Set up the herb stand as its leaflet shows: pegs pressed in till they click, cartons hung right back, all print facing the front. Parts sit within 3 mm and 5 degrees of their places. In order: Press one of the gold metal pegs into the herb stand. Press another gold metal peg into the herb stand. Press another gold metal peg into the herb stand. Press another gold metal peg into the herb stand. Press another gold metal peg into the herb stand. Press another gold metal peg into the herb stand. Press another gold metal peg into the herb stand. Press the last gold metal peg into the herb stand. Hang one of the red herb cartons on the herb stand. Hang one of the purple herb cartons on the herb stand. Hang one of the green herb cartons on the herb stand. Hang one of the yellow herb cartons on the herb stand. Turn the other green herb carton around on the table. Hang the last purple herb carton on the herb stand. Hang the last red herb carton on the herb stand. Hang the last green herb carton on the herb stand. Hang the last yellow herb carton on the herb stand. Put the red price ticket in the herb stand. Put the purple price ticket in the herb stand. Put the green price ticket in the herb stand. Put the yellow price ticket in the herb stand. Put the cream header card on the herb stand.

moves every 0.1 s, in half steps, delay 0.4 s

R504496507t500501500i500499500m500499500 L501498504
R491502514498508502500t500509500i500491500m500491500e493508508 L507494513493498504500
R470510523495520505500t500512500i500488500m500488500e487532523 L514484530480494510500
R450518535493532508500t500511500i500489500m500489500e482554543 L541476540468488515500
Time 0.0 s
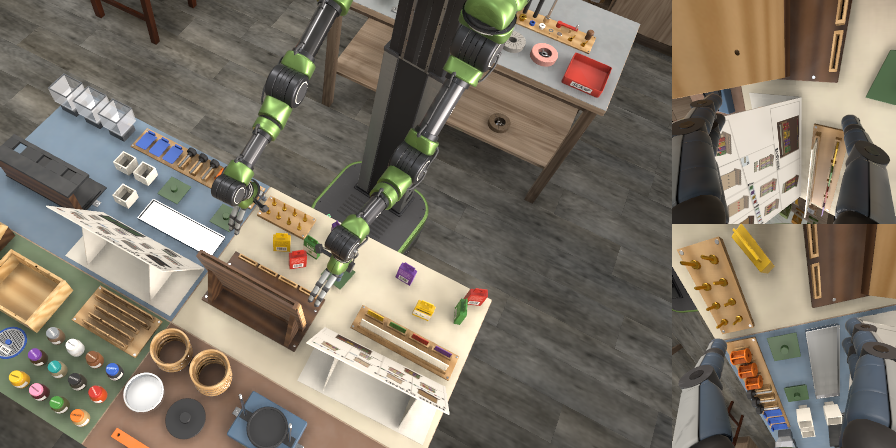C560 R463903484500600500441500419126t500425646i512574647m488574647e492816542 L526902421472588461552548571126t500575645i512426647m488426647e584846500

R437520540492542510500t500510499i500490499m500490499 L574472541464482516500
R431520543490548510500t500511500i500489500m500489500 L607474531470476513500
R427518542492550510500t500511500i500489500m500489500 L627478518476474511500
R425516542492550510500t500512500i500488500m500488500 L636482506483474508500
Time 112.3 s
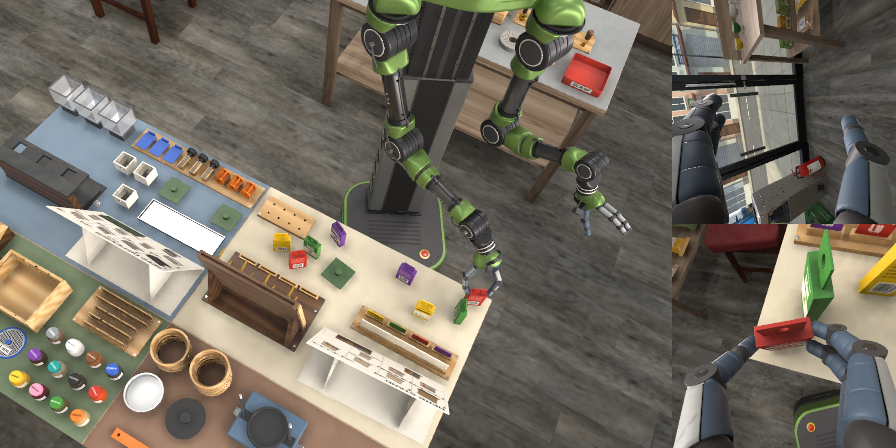C560 R652931435489579439402500518051t500465646i512536647m488531647e584869535 L745885469555550433469587539126t500575645i512426647m488426647e670877562

R497454503
R488440510
R474438518502500499500
R446436528504502499500
R420432534504504499500
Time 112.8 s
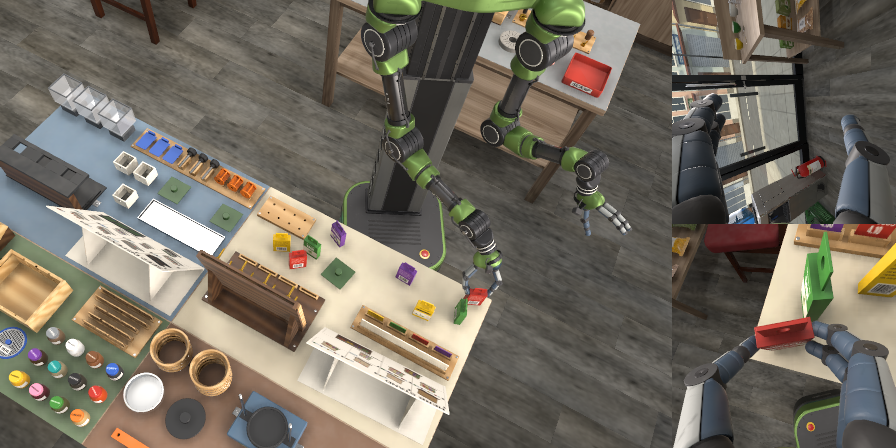C560 R652930434489579440402500518050t500466645i512535647m488531646e584870535 L745885469555550433469587539126t500575645i512426647m488426647e670877562

R392432531504506501500
R376434524
R365442514502506501500
R358452506501506502500
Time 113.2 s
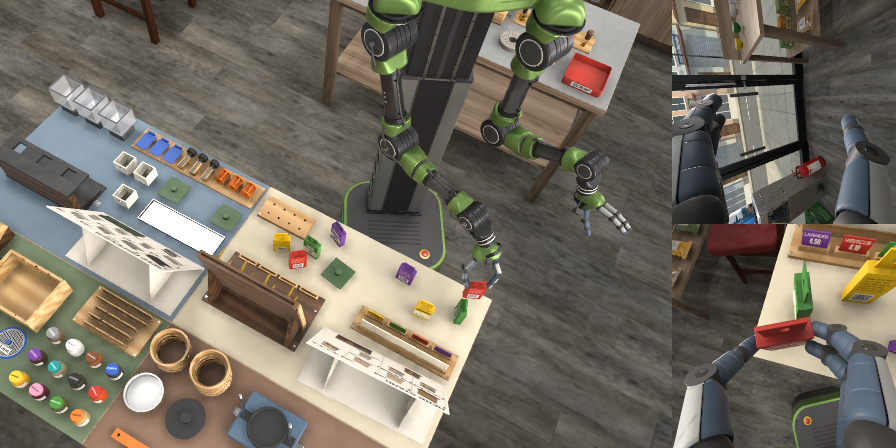C560 R647920437490580440402501518050t500466645i512535647m488531646e581871539 L745885469555550433469587539126t500575645i512426647m488426647e670877562

R355462496501508504500
R354468490499508504500
R351474489499510504500
R351480489499510502500
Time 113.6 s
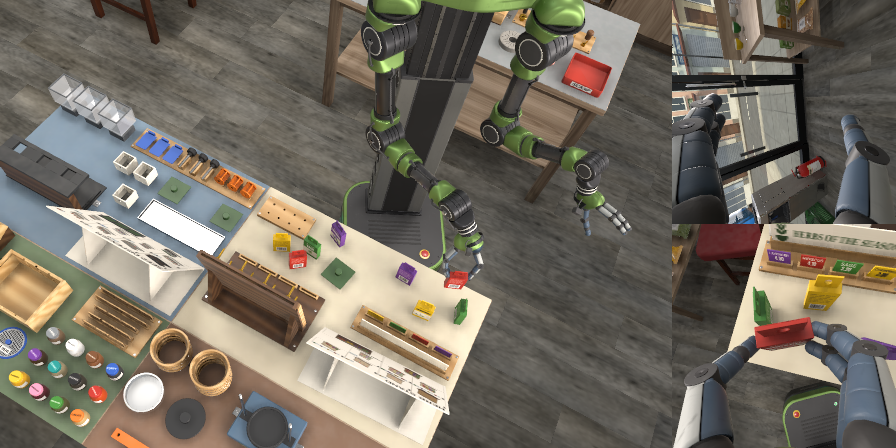C560 R628910440488581442402500520050t500466645i512535647m488531646e571875547 L745885469555550433469587539126t500575645i512426647m488426647e670877562

R351484489499510502500
R358488491501510502500
R396492493
R441496496
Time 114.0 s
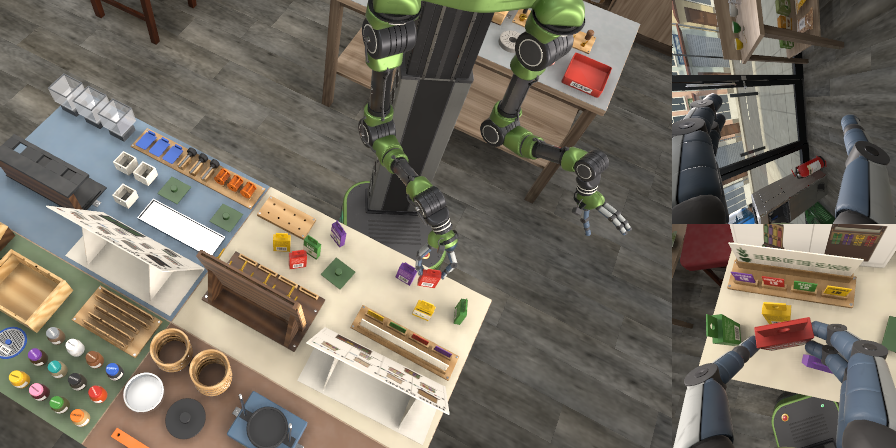C560 R605905438484580443403499525050t500466645i512535647m488531646e565876553 L745885469555550433469587539126t500575645i512426647m488426647e670877561

R477498500
hold
R499498502498500501500
hold
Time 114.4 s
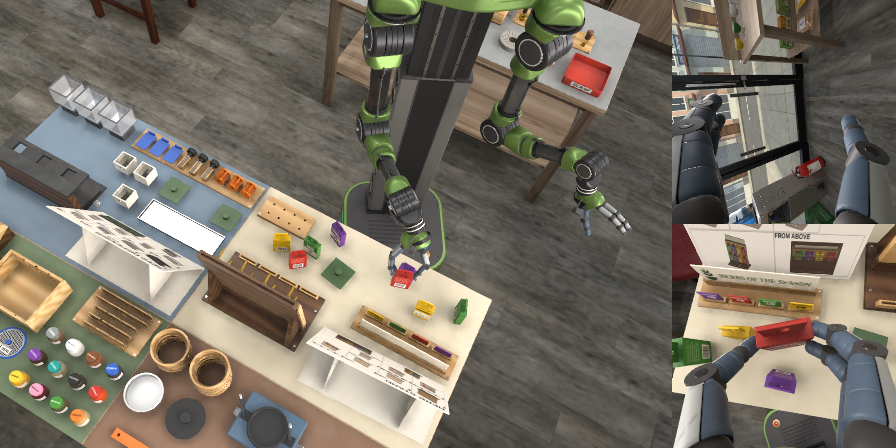C560 R584903436482580444404498529050t500466645i512535647m488531646e562877556 L745885469555550433469587539126t500575645i512426647m488426647e670877561

hold
hold
R454498499500504500500
R408496498500506500500
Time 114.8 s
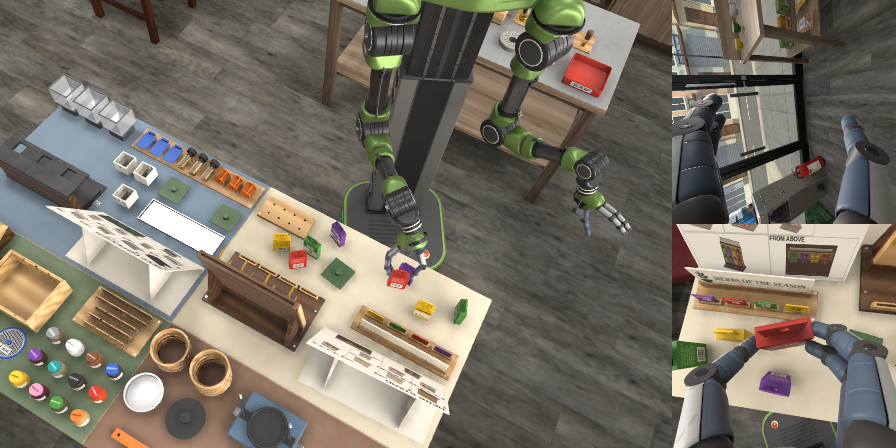C560 R583903436481580443404498529050t500466645i512535647m488531646e561877556 L745885469555550433469587539126t500575645i512426647m488426647e670877561

R369496501500510500500
R354498505500510500500
R351500510502510499500
R350500514502510499500
R352502520502510499500
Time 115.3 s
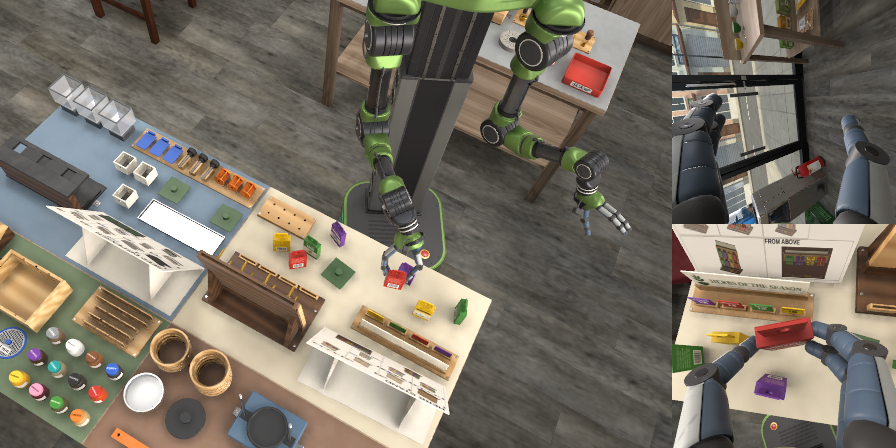C560 R578903436480580444405498530050t500466645i512535647m488531646e561877556 L745885469555550433469587539126t500575645i512426647m488426647e670877561

R353504526502510499500
R353506530502510499500
R354506534502510499500
R354508536502510499500
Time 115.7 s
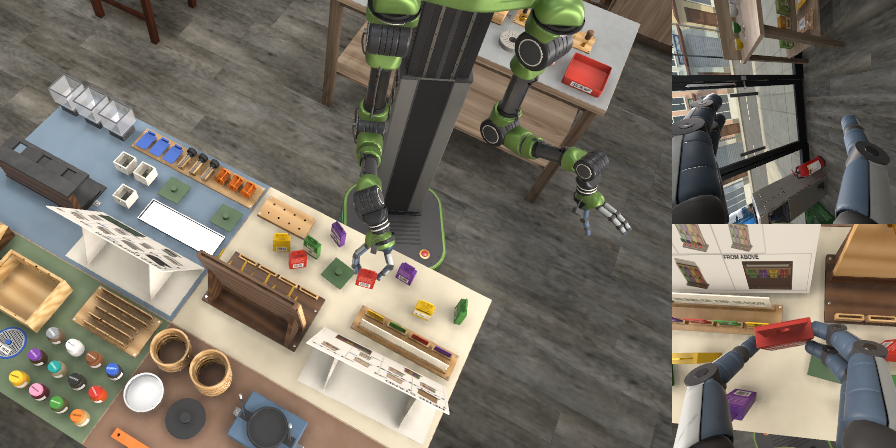C560 R555903436478581445406499535050t500466645i512535647m488531646e560877557 L745885469555550433469587539126t500575645i512426647m488426647e670877561

R355510540502510499500
R356512542502510499500
R358512543502510499500
R358514543502510501500
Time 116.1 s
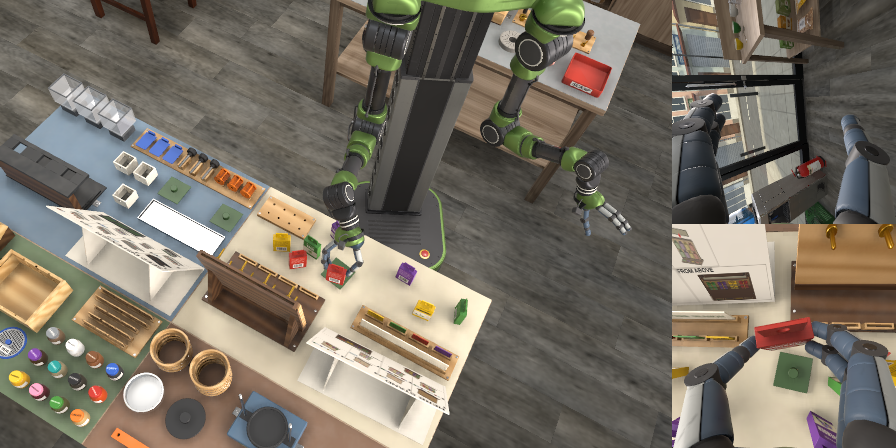C560 R531904440476581447408499540050t500466645i512535647m488531646e558876556 L745885469555550433469587539126t500575645i512426647m488426647e670877561

R359516545502508501500
R358518543502508499500
R358520543502510499500
R357522537502510499500
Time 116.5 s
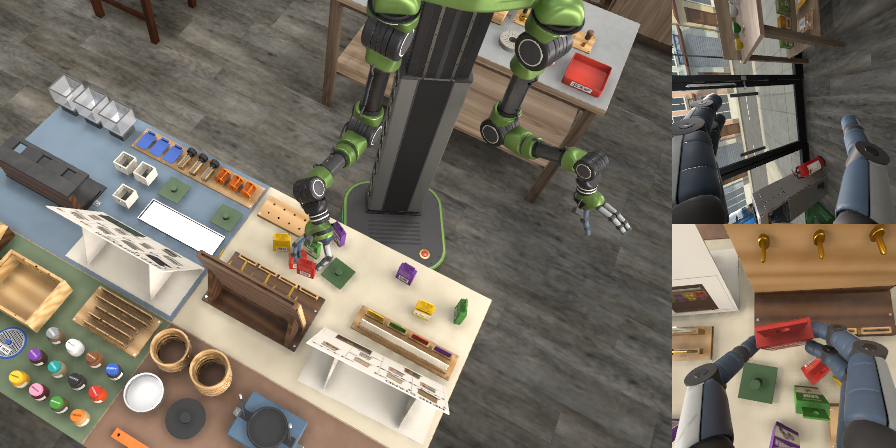C560 R509906445474582449410500544050t500466645i512535647m488531646e554876553 L745885469555550433469587539126t500575645i512426647m488426647e670877561

R359524532502510499500
R367522522502510499500
R381520507502510499500
R405516488502508499500
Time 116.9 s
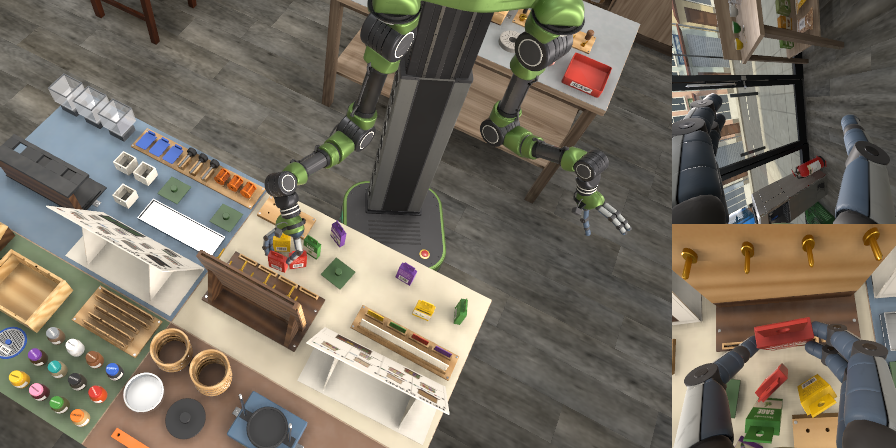C560 R486909451472583451412500548050t500466645i512535647m488531646e546875548 L745885469555550433469587539126t500575645i512426647m488426647e670877561

R430512473
R459508472
R480504481
hold
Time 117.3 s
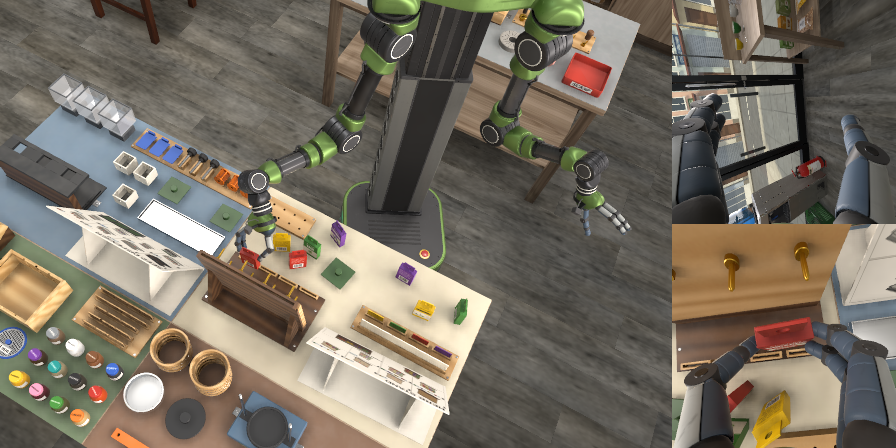C560 R464913455471583453415500553050t500466645i512535647m488531646e534871543 L745884469555550433469587539126t500575645i512426647m488426647e670877561

hold
hold
hold
hold
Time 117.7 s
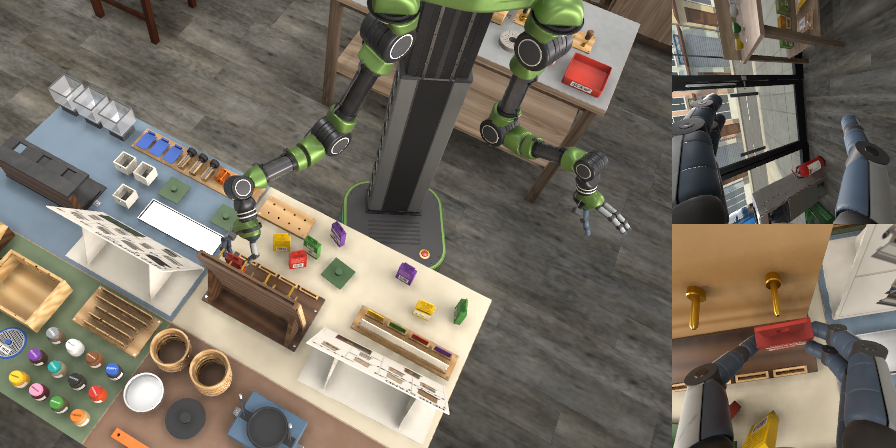C560 R455915451470584454416500554050t500466645i512535647m488531646e526867537 L745884469555550433469587539126t500575645i512426647m488426647e670877561

hold
hold
R503496503
R505496503
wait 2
